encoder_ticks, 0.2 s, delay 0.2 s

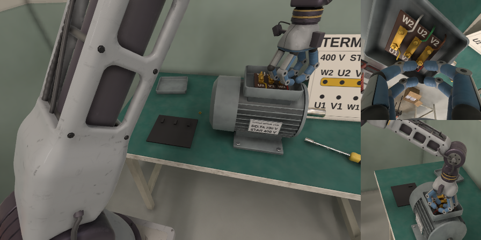R joints 35 33 79 -6 74 21, 790 -368 232, -14 -3 -99, 59 -81 -5, 12, tips 19 -14 130, 18 14 130, -18 13 131, -18 -13 131. Torso joints 305. Base. Camera 275 -215 535, 70 23 -68, 25 -96 -7
2446,2418,2948,1976,2888,2284,12,19,-14,130,18,14,130,-18,13,131,-18,-13,131,305,0,0,2048

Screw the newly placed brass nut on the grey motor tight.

2462,2323,3113,2010,2611,1783,13,19,-14,130,18,14,130,-18,13,131,-18,-13,131,305,0,0,2048
